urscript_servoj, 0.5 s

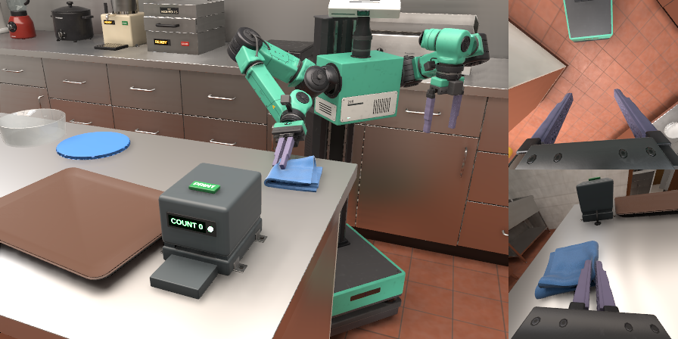R joints 32 129 -61 140 9 -50 -47, 429 -490 25, 70 -58 -41, -69 -69 -21, 8. L joints 116 16 -87 88 115 -100 74, 450 -3 64, 0 0 -100, 0 100 0, 80. Torso joints 600. Camera 1378 -964 486, -84 36 -41, 39 92 0
servoj([0.5654, 2.2454, -1.0689, 2.4380, 0.1528, -0.8761, -0.8140]) # right
rq_move(230) # right
servoj([2.0187, 0.2861, -1.5271, 1.5282, 1.9991, -1.7516, 1.2921]) # left
rq_move(0) # left
set_torso([0.600])

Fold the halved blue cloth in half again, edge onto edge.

servoj([0.5745, 2.2704, -1.0734, 2.4389, 0.1668, -0.8416, -0.8244]) # right
rq_move(134) # right
